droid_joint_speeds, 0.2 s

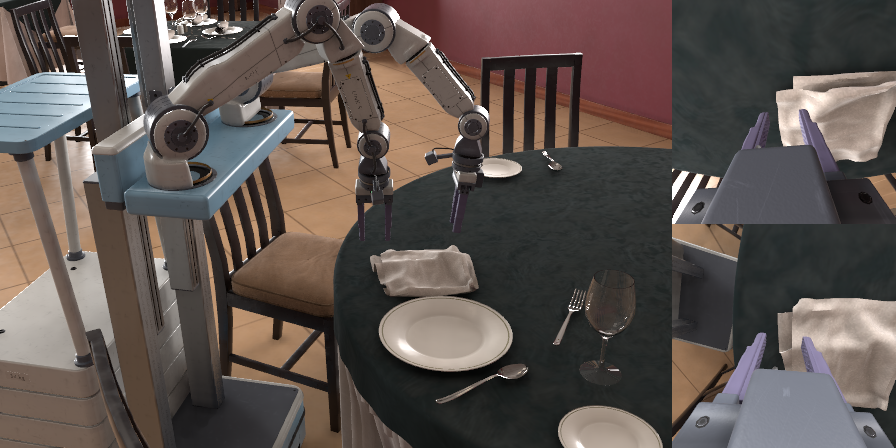R joints -35 51 111 29 17 -94, 600 84 77, -3 15 -99, 98 19 -1, 46. L joints 0 64 77 3 47 12, 773 175 78, -13 -3 -99, 24 -97 0, 38. Torso joints 766. Camera 914 -1396 839, -24 87 -44, 97 25 -4

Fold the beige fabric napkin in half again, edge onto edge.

[-0.05, 0.03, -0.02, -0.03, -0.03, 0.78, 0.43, 0.00, 0.00, 0.00, 0.00, 0.00, 0.00, 0.53, 0.000]
